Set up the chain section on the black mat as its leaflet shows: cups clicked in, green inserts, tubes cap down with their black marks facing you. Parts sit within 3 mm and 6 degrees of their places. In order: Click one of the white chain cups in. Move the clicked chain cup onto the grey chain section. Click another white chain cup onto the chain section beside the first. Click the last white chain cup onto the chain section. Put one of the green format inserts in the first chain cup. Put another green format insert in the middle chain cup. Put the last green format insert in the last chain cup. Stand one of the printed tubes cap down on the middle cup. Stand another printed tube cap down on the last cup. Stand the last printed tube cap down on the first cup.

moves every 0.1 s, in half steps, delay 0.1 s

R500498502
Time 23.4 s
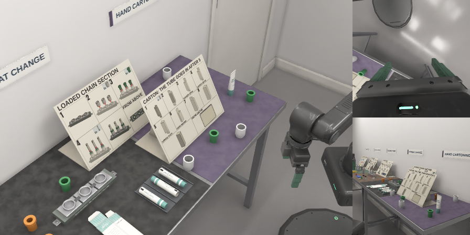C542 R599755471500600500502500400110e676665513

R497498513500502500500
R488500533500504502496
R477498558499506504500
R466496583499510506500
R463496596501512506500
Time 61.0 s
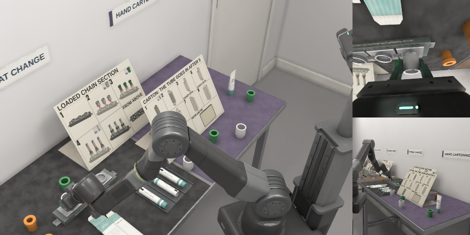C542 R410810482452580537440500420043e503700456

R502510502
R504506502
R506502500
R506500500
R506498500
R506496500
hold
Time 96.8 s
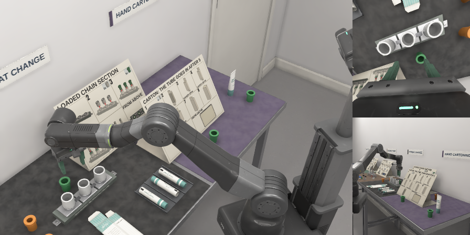C542 R413795508501600500421501439067e495712477

R473524494
R490514497
R500504498
R502502500
hold
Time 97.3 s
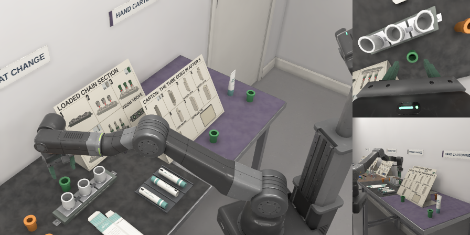C542 R404800507500600500421500439067e489721477

hold
hold
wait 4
R502506498
R502516498
R502530498
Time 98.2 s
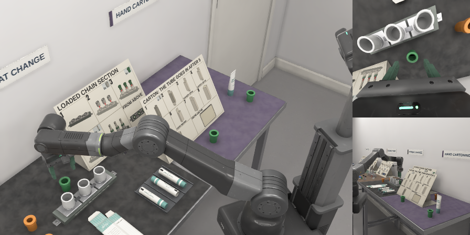C542 R403801507500600500421500439067e489721477

R502538498
R500542498
R500540496
R502530498
R502516500
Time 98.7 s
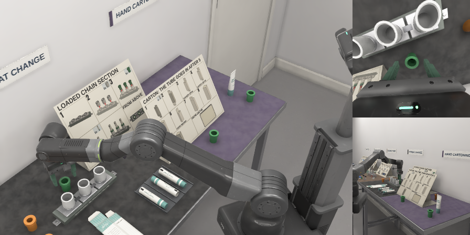C542 R403812507500600500421500439067e487726477

hold
hold
hold
R502498498500500500460
R502498498500500500460
R504498498500500500460
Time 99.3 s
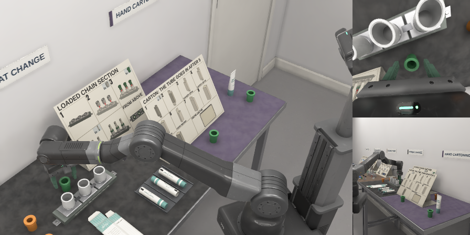C542 R403814507500600500421500439067e486727477

R504498500500500500460
R502498500500500500460
hold
hold
hold
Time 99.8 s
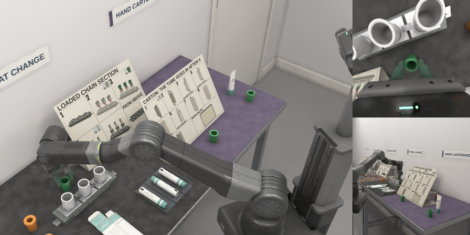C542 R403814507501600500421500439040e486727477

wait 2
R504478498
R504456498
R504430496
R504416494
R507416485
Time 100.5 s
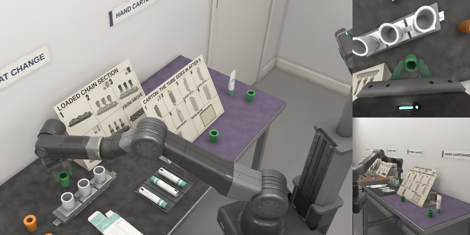C542 R403806506500600500421500439040e488724476

R510426475
R515444457
R521462438
R526476426
R528486426
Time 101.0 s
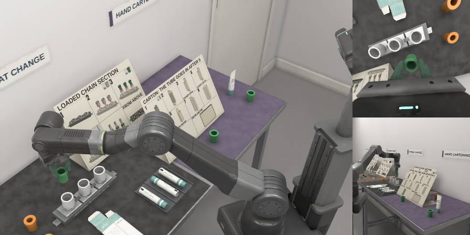C542 R406789495500600500421500439040e493713471

R525498436
R522510448
R515514467
R509510481
hold
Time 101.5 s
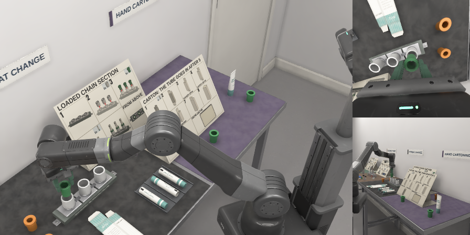C542 R411790482501600500421501439040e498705463

R504500498
hold
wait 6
R504500498
R504504496
R504506496
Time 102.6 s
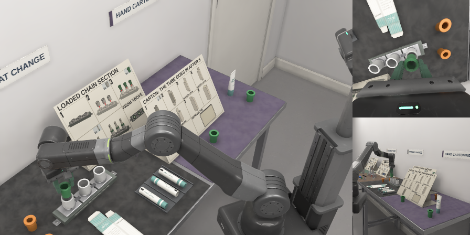C542 R411791481501600500421500439040e498705463

R504508496
R504510498
R502510498
R502510498
R504510498
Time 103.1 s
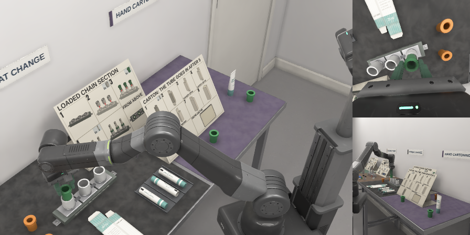C542 R411794481501600500421500439040e498705463

R504506498
R504502498
hold
hold
hold
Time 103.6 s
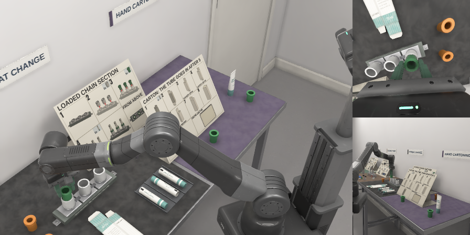C542 R411795481500600500421500439040e497706463

R504502498
R504508498
R504514498
R504518498
R504520498
R504520498
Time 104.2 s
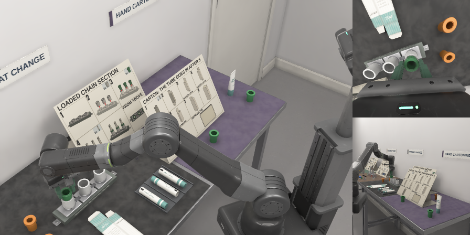C542 R412798481500600500421500439040e497707463

R504516498
R504512498
R504508498
R504508498
hold
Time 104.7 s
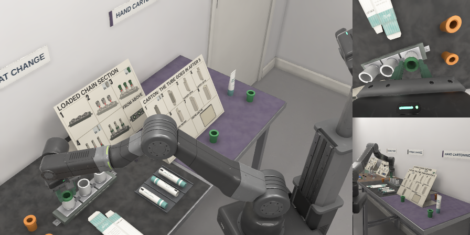C542 R411802481500600500421500439040e496708463

R504510498
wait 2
R504506498
R504504498
R504500498
R504498498
R504496498
hold
R504494498
hold
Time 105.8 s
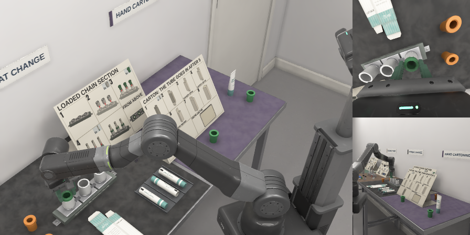C542 R411802481500600500421500439040e496708463

hold
hold
R504500498
R504504498
hold
hold
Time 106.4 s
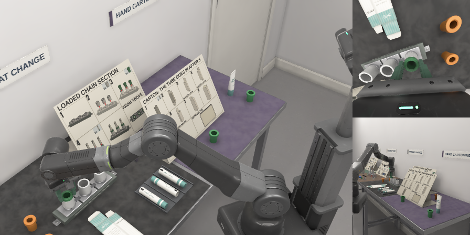C542 R411802481500600500421500439040e496708463

R504500498500500500518
R504496498
hold
hold
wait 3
R502482500
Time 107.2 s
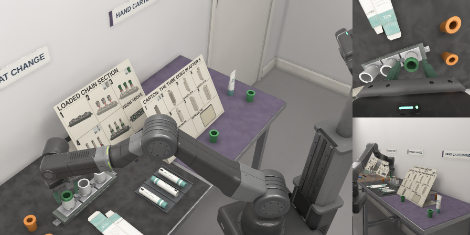C542 R412802480500600500421500439058e496708463

R506466500
R516452503
R531450508
R552460518500502500500
R570476527500502500503
